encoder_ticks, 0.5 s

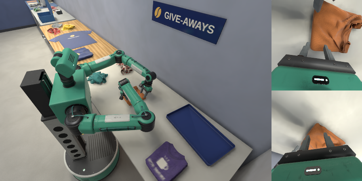R joints 92 19 -91 119 -102 86 41, 462 24 67, 21 8 -97, -85 51 -14, 50. L joints 96 18 -100 81 109 -94 -104, 593 53 63, -27 7 -96, -22 97 13, 50. Torso joints 507. Base. Camera 270 -779 950, 21 70 -69, 96 -29 0
3099,2266,1007,3397,892,3022,2511,50,3144,2252,913,2970,3285,978,863,50,507,0,0,2048

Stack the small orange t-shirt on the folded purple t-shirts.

3029,2315,1050,3419,850,2984,2946,50,3140,2237,905,2955,3281,967,864,50,509,0,0,2048
